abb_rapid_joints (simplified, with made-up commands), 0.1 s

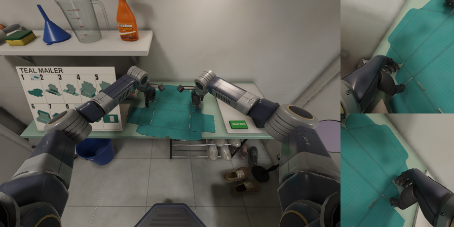R joints 23 77 -85 62 55 -69 37, 643 -145 20, -17 -11 -98, 98 5 -17, 46, tips 15 16 124, 21 76 125, 4 78 125, -12 79 122, -27 80 110. L joints 16 72 -72 51 52 -67 15, 671 119 21, -13 14 -98, -95 28 17, 46, tips 15 -16 124, 21 -78 126, 4 -78 126, -12 -78 122, -27 -81 109. Torso joints 454. Base. Head 0 49. Camera 112 0 563, 66 0 -75, 0 -100 0
T_ROB_R: MoveAbsJ [23.1,76.6,-85.3,61.6,55.1,-68.8,37.0], v10, fine, tool0;
T_ROB_R: g_MoveTo 46.2;
T_ROB_R: Set_thumb [15.1,15.7,124.0];
T_ROB_R: Set_index [20.7,76.4,125.1];
T_ROB_R: Set_middle [4.1,77.6,124.8];
T_ROB_R: Set_ring [-12.4,78.5,121.7];
T_ROB_R: Set_little [-27.3,80.4,109.6];
T_ROB_L: MoveAbsJ [16.3,71.9,-71.7,51.4,52.0,-67.0,15.3], v10, fine, tool0;
T_ROB_L: g_MoveTo 46.4;
T_ROB_L: Set_thumb [15.3,-16.3,124.2];
T_ROB_L: Set_index [21.3,-77.8,125.8];
T_ROB_L: Set_middle [4.1,-77.7,125.5];
T_ROB_L: Set_ring [-12.4,-78.4,121.6];
T_ROB_L: Set_little [-27.5,-80.5,109.1];
Set_torso [454.2];
Set_base [0.0,0.0,0.0];
Set_head [0.0,48.8];

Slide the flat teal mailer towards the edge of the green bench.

T_ROB_R: MoveAbsJ [23.4,77.0,-86.3,61.8,57.4,-66.8,32.7], v40, fine, tool0;
T_ROB_R: g_MoveTo 47.7;
T_ROB_R: Set_thumb [15.2,15.5,124.0];
T_ROB_R: Set_index [21.7,80.4,126.1];
T_ROB_R: Set_middle [4.1,78.0,124.9];
T_ROB_R: Set_little [-27.3,80.3,109.6];
T_ROB_L: MoveAbsJ [19.0,70.8,-72.8,57.5,49.1,-70.5,22.3], v300, fine, tool0;
T_ROB_L: g_MoveTo 45.9;
T_ROB_L: Set_thumb [15.4,-16.1,124.2];
T_ROB_L: Set_index [21.3,-76.3,125.8];
T_ROB_L: Set_middle [4.1,-77.8,125.2];
T_ROB_L: Set_ring [-12.5,-78.2,121.6];
T_ROB_L: Set_little [-27.9,-80.8,108.9];
Set_torso [452.9];
Set_base [0.0,0.1,0.0];
